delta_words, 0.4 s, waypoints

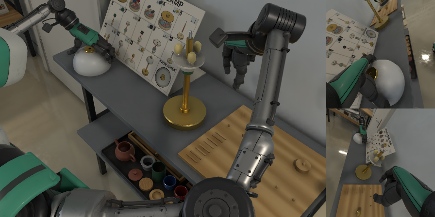R 162 492 600, 0 100 0, -22 0 97, 24, tips 15 20 124, 15 74 126, 6 43 74, -10 41 66, -22 39 59. L -262 757 1013, 0 100 0, -96 0 29, 96, tips 15 36 106, 21 -130 107, 4 -130 108, -12 -130 105, -30 -123 86. Base. Camera 770, 1 71 71, 100 -1 0

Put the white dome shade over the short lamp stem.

R right 0t500499500i500500500m500500500r500500500l501500499 L down 7 tipaway 0t500500500i500499500m500500499r500499500l499498497 B500500500
